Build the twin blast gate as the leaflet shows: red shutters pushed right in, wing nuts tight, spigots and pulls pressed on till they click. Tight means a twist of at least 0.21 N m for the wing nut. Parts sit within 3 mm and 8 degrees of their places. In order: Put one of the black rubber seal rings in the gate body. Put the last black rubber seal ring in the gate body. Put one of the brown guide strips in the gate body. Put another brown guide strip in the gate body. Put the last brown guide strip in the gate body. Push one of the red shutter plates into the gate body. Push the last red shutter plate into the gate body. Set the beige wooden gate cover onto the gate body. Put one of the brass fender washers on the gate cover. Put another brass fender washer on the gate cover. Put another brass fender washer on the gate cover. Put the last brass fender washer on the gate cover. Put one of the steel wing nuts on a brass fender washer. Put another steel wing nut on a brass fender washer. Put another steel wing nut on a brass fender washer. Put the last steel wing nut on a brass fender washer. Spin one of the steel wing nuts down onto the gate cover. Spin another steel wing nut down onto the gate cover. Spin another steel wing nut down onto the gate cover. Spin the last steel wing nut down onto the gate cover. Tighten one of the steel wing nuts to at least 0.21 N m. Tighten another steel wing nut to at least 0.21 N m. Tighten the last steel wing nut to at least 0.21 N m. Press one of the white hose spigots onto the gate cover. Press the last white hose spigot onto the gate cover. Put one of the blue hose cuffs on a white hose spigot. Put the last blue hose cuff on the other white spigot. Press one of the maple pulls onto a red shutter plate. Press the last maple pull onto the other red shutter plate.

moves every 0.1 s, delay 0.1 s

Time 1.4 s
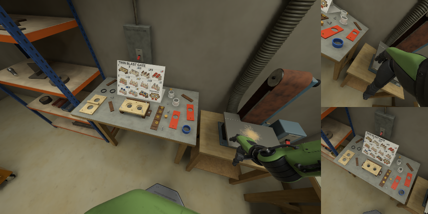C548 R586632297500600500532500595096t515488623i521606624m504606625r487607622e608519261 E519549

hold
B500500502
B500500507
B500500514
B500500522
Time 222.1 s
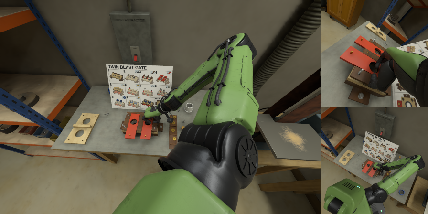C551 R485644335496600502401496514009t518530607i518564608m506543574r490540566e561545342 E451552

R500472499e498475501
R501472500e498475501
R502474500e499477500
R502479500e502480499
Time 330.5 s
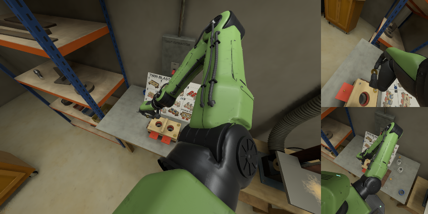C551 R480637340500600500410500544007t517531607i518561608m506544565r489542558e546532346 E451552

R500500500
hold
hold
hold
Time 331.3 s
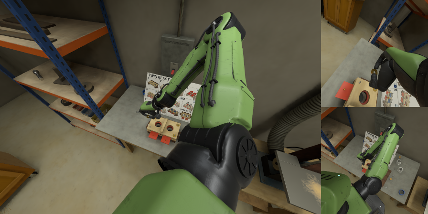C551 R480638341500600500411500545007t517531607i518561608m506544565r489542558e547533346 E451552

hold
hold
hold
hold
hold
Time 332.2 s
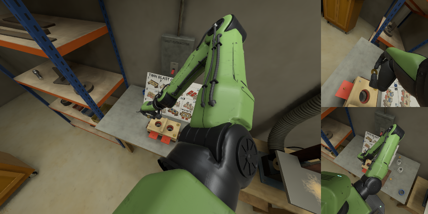C551 R481639341500600500411500545007t517531607i518561608m506544565r489542558e549534346 E451552

R499527499e497522501
R499528499e498523501
R499526499e499523500
R498525499e499522500
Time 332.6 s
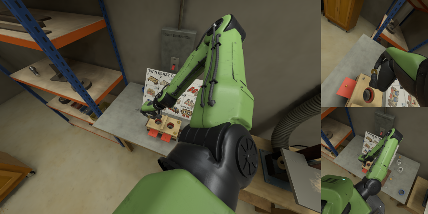C551 R481639341501600499410501545007t517531607i518561608m506544565r489542558e548534346 E451552

R498525499e499522500
R498525500e500522500
R498524500e500522500
R498521499e500522500
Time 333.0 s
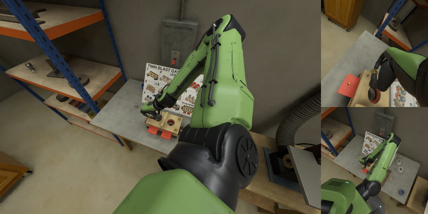C551 R482640341501600499410501544007t517531607i518561608m506544565r489542558e548534346 E451552

R498515499e501518499
hold
hold
hold
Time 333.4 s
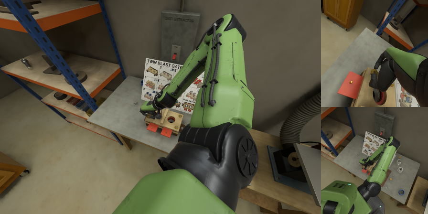C551 R481638341500600500411500545007t517531607i518561608m506544565r489542558e548534346 E451552

hold
hold
R500503500
R500508500e500508500
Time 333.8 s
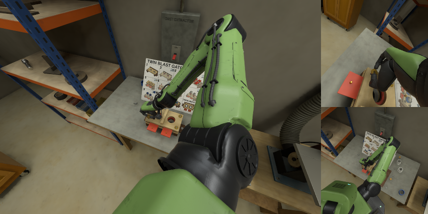C551 R481639341500600500411500545007t517531607i518561608m506544565r489542558e548534346 E451552

R500512500e499512500
R500512500e499511500
Re499507500
Rt500504497i500496499
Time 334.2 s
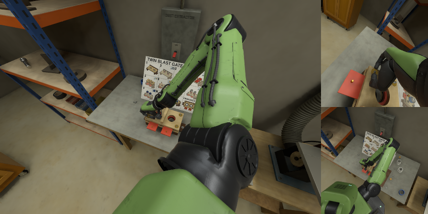C551 R481639341500600500411500545007t517531607i519561607m506544565r489542558e548534346 E451552

hold
hold
hold
Rt500502498i500496498
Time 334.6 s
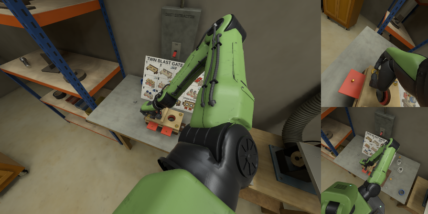C551 R481639341500600500411500545006t517531607i518561608m506544565r489542558e548534346 E451552

Rt500501499i500499499
Rt500499500i500501500
Rt500497501i500502500
Rt500496500i500504500
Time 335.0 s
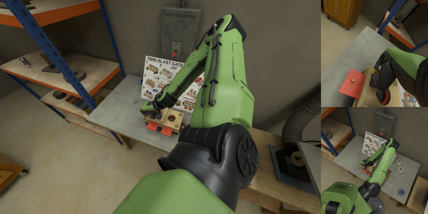C551 R481639341500600500411500545006t517531607i518561608m506544565r489542558e548534346 E451552

Rt499495500i499505500
Rt500496500i499506500m500499505r500499504
Rt500497500m500500506r500499505
Rm500500506r501499506
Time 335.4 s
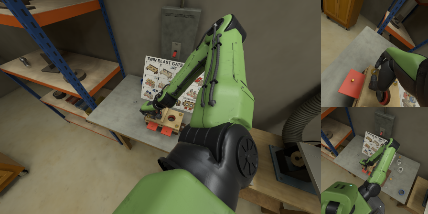C551 R481639341500600500411500545014t516526607i517567608m506544566r489542558e548534346 E451552

Rm500500505r501499505
hold
Rr500500502
Rm500500501
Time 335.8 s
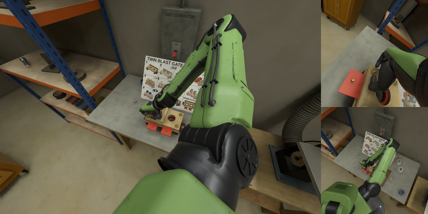C551 R481639341500600500411500545017t516524607i517569608m506544573r490540565e548534346 E451552

Rm500500501
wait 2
R500498499
R500493499e499493500
R500485500e499485500
R500478500e500479500
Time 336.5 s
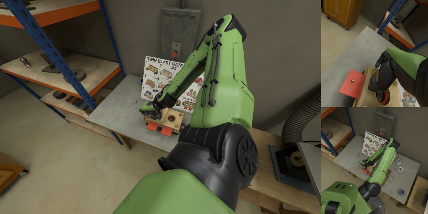C551 R481639341500600500411500545017t516524607i517569608m506543574r490540566e548534346 E451552

R500472500e501477499
R500470500e501477499
R501473500e501477500
R502475500499500499500e500478500
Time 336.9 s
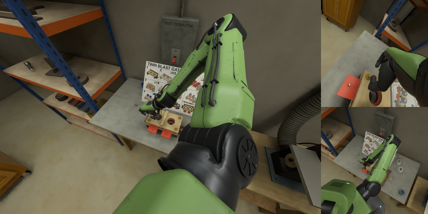C551 R480638341499600501411499545017t516524607i517569608m506543574r490540566e549534346 E451552

R502475500e500478500
R502476500e500478500
R502478501e500478500
R502484501e499482500
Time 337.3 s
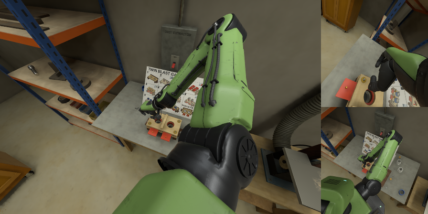C551 R480637341499600501411499545017t516524607i517569608m506543574r490540566e549533346 E451552

hold
hold
hold
hold
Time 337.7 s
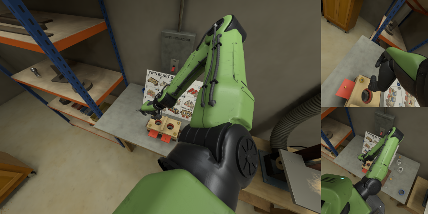C551 R481639341500600500411500545017t516524607i517569608m506543574r490540566e549534346 E451552

hold
B500500505
B500500519
B500500535
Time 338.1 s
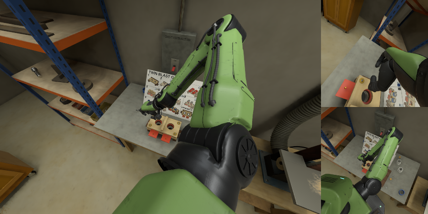C551 R481639341500600500411500545017t516524607i517569608m506543574r490540566e549534346 E451552

R498500500 B500500542
B500500537
B500500520
hold
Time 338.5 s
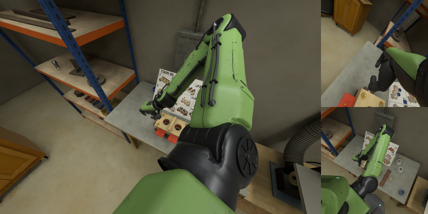C551 R481639341500600500411500545017t516524607i517569608m506543574r490540566e550534345 E451552

hold
hold
hold
hold
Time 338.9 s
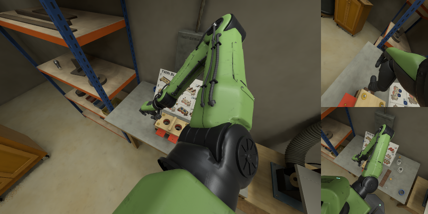C551 R481639341500600500411500545017t516524607i517569608m506543574r490540566e548534346 E451552

hold
hold
R503501504501502501500t501502500i501498500
R505502508501504502500t501503499i501497499m500500499
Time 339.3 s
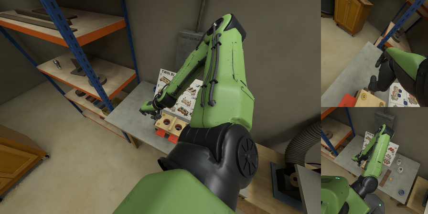C551 R481639341500600500411500545017t516524607i517569608m506543574r490540566e548534346 E451552

R508504510502507504500t501502500i500498500m500500501
R511505512503510504500t500502499i500498499m500500499r500500499
R514506515503512505500t500501500i499500500m500500501r499500500
R515507518504512505500t500499500r500500501
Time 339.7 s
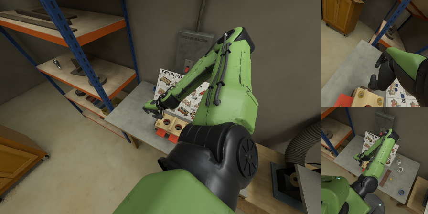C551 R485640346495600504417494555013t517527606i517567607m506543574r490540566e558541343 E451552

R516507518504513505500t500499500i500501500r500500501
R515507517504513504500
R515508516504514504500
R514509516504514504500
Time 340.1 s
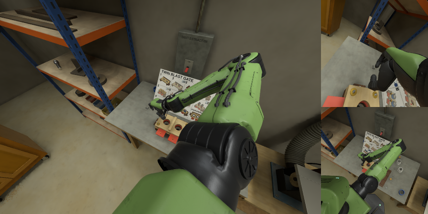C551 R491644354489599510430485569014t517527606i517567607m506543575r490540566e573556335 E451552

R512509517504514504500
R511508517503514503500
R509508518503515503500
R507509519503515503500
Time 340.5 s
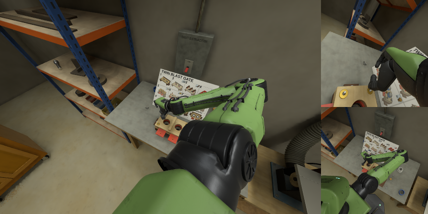C551 R497647362487598518447478582014t517527606i517567607m506543575r490540566e582573324 E451552

R504511518503515503500
R500512517502514502500
R495513518501514502500
R491512522500514501500
